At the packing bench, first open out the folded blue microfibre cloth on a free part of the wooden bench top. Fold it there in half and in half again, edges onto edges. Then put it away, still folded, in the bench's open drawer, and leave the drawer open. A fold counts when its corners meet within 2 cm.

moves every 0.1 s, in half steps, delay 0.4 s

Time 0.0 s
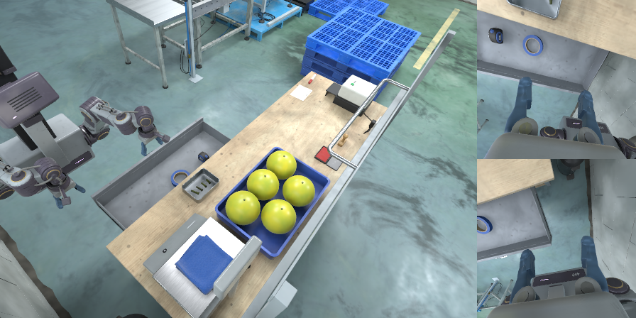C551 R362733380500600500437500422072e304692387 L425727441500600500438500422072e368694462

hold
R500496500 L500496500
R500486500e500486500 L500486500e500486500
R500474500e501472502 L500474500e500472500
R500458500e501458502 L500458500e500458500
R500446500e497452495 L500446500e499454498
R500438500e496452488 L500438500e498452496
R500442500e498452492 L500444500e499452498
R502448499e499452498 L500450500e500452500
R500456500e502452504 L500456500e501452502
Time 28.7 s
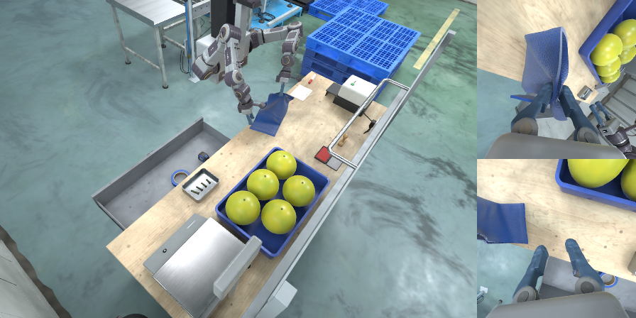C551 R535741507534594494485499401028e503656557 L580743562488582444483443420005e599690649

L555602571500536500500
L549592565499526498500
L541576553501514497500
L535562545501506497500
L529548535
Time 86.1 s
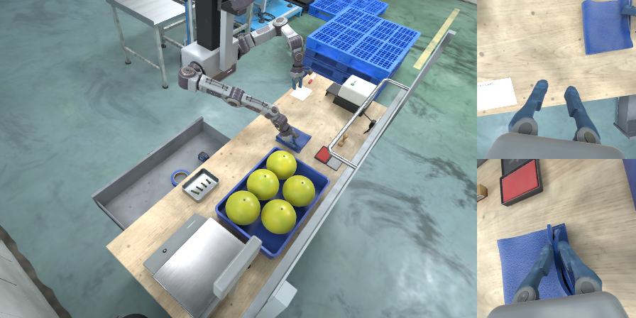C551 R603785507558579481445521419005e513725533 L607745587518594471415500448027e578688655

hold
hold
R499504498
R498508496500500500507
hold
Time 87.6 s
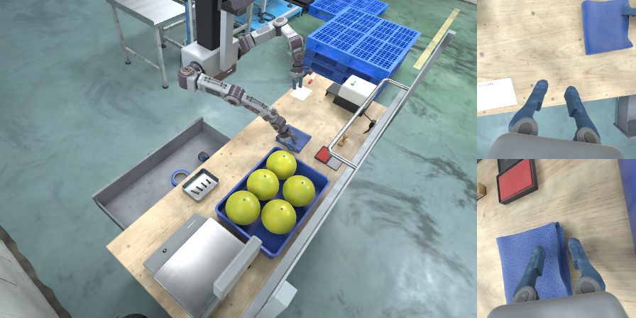C551 R599784505558581490446528421040e512717526 L608745588518594471415500448027e578688655

hold
hold
R513506500498502496509
R528512501496504493518
R532520506494506492500
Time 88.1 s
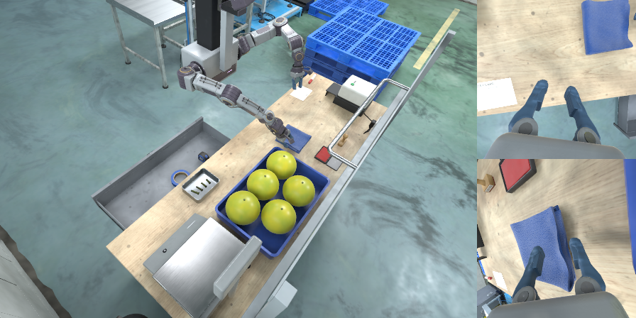C551 R593779507556582512448547429040e507708514 L608745588518594471415500448027e578688655

R526522507495504494500
R517526507
R511530508499502498490
R508524507
R507514510499500498477
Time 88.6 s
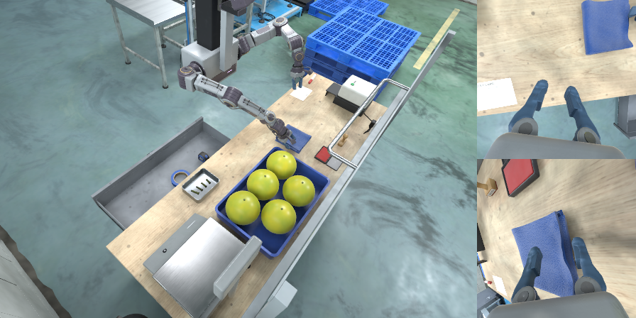C551 R597781508559580509448547429052e509713517 L607745588518594471415500448027e578688655

R506506508
R506506508500500500465
R506504508
R506504508500500500460
R507506510499500498460
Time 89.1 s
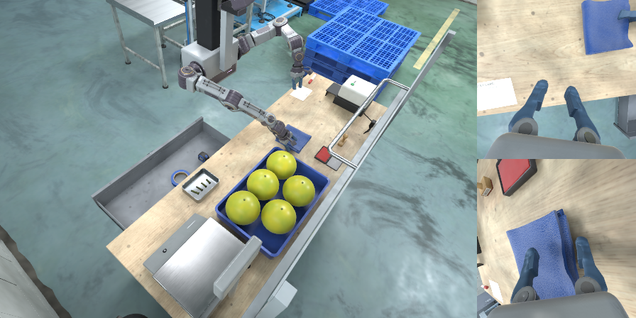C551 R599786509560579508448547429058e510721522 L607745588518594471415500448027e578688655

R506504508499500498460
R506502508502500499460
R505500504502500499464
R503500505
hold
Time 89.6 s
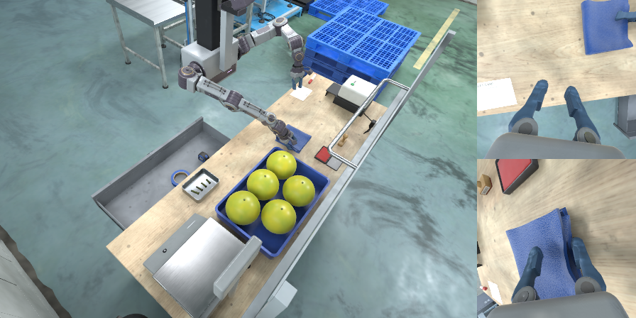C551 R601787511560580508447546429041e511724525 L607745587518594471415500448027e578688655

hold
hold
hold
hold
R498498496500500500510
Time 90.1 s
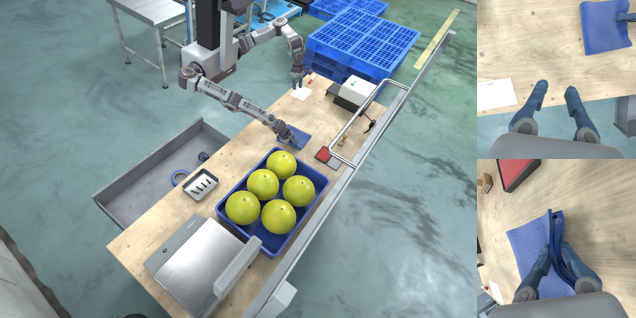C551 R601787512560579508448547429006e511727527 L607745587518594471415500448027e578688655

R497496495500500500523
R495494491
R493490490500500500525
R487488489497500499500
R480484488494498501518
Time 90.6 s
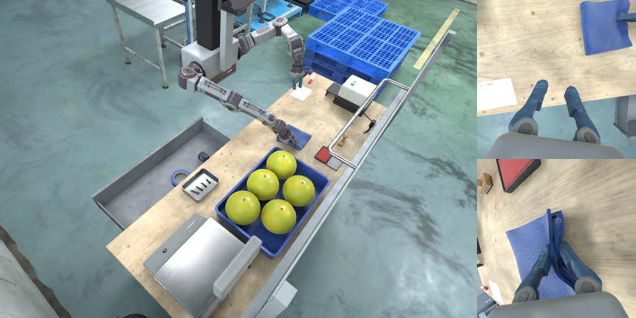C551 R601787512560579508448547429006e511726527 L607745588518594471415500448027e578688655

R472480490489498501500
R468478490487498500500
R474484493489498501500
hold
hold
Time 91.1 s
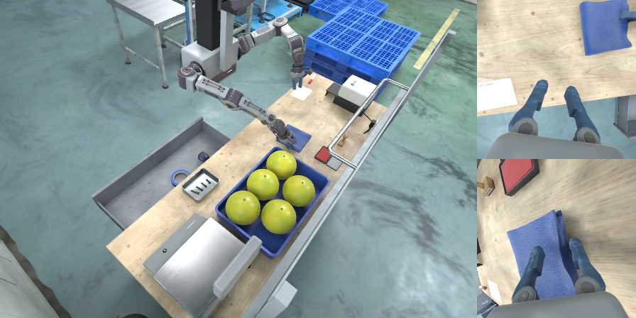C551 R598785509560580506448545427040e510718521 L607745587518594471415500448027e578688655

hold
hold
R506516508486500503504
R510528515473500505500
R512534519476500506500
R509530513488500502494
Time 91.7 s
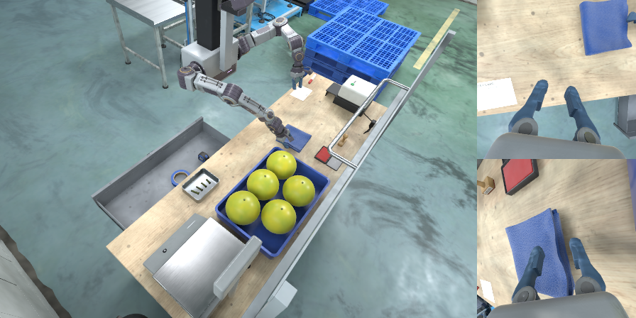C551 R595782508560580502448541424040e509708517 L607745588518594471415500448027e578688655

R506520508
R505512506499500498482
R504508507
R505506506500500500490
R505506506498500501490
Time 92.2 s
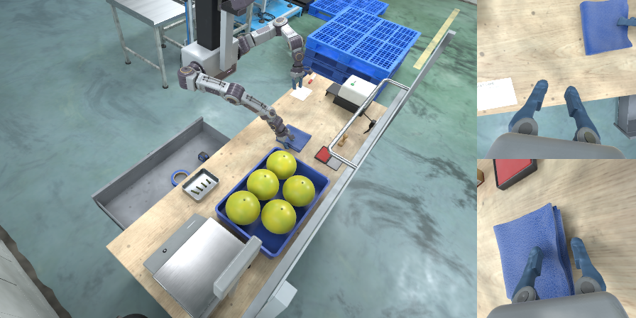C551 R596787511558581492448530420044e512712524 L608745588518594471415500448027e578688655

R504506507498500501490
R504506507500500500492
R502506508501500502493
R502506508501500502495
R502506508
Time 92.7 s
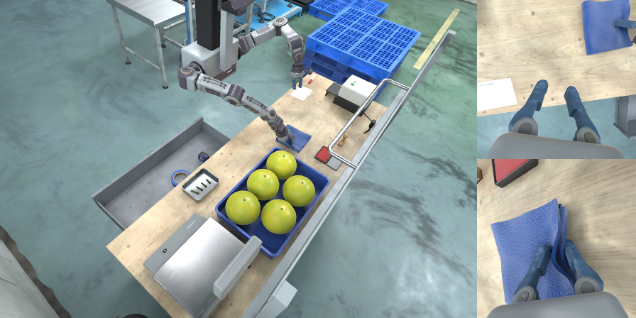C551 R598789512558581492448530420017e512715526 L608745587518594471415500448027e578688655

hold
R501508506
hold
hold
hold
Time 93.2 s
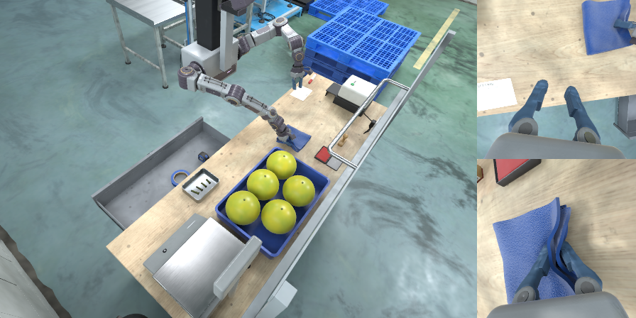C551 R599789513558581492448529420006e513717527 L608745587518594471415500448027e578688655

R497494506
R496480505
R497466506
R499458507
R502454512
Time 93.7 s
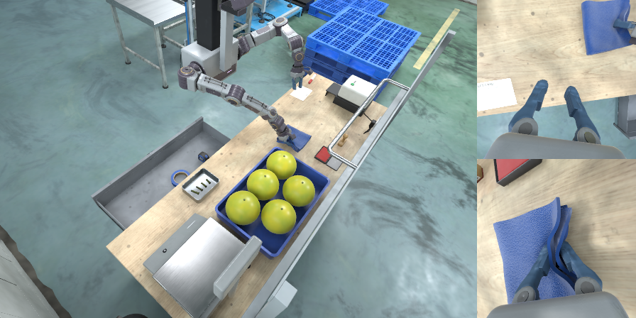C551 R599789514558581492448529420006e513717528 L607745587518594471415500448027e578688655

R503456514
R502470512
R501484506
hold
hold
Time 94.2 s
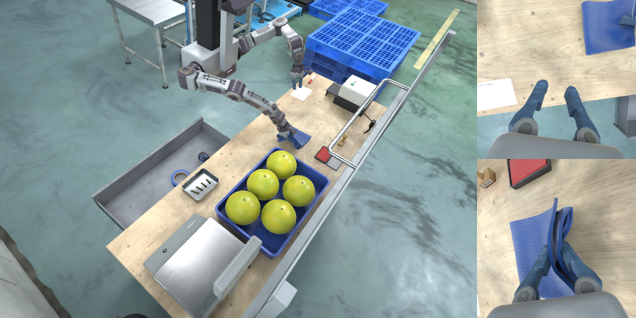C551 R599781516558581492448529420006e513709526 L607745587518594471415500448027e578688655

hold
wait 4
R498474514512500501500
R497448529526498502500
R497428538533496503500
R496424540536494504500
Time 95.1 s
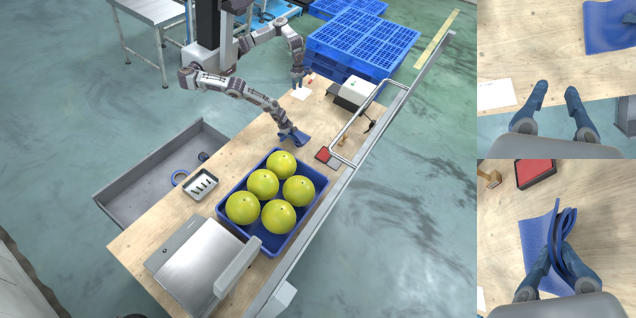C551 R599778517558581492448529420006e513705527 L607745587518594471415500448027e578688655

R495424543538494503500
R496428540536494504500
R497450529526496502500
R500474513
R500492504
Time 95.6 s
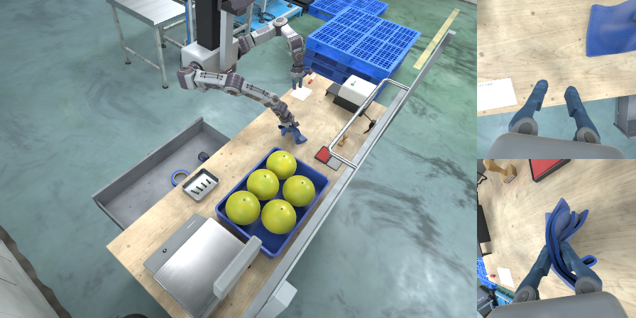C551 R598767523556582507448542425006e510698523 L607745587518594471415500448027e578688655

hold
hold
hold
hold
hold
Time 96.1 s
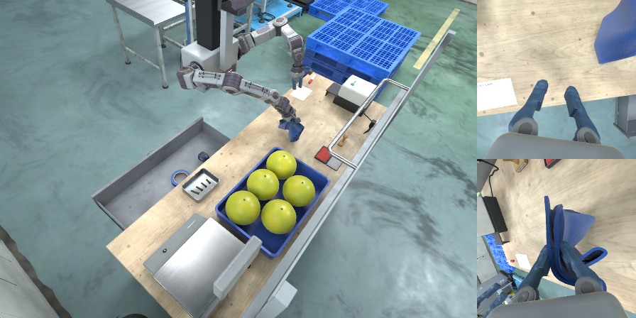C551 R598757528555581522449553432006e508694521 L607745587518594471415500448027e578688655

hold
hold
hold
hold
hold
